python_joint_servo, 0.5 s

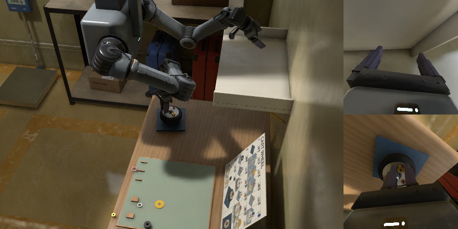R joints 65 -5 -115 103 -74 -29 159, 204 50 86, 0 0 -100, -64 77 0, 24. L joints 46 12 -18 97 -28 -107 42, 662 243 462, 59 38 -71, -22 92 31, 94. Torso joints 618. Base. Camera 529 -1406 1459, -14 71 -69, 98 18 -2
right.servo_j([1.137, -0.080, -2.003, 1.800, -1.287, -0.509, 2.780])
right.gripper.move(0.024)
left.servo_j([0.800, 0.211, -0.314, 1.695, -0.484, -1.876, 0.725])
left.gripper.move(0.094)
torso.move(0.618)
base.move(0.000, 0.000, 0.000)

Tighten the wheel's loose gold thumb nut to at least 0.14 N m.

right.servo_j([1.226, -0.111, -2.030, 1.856, -1.263, -0.443, 2.742])
right.gripper.move(0.025)
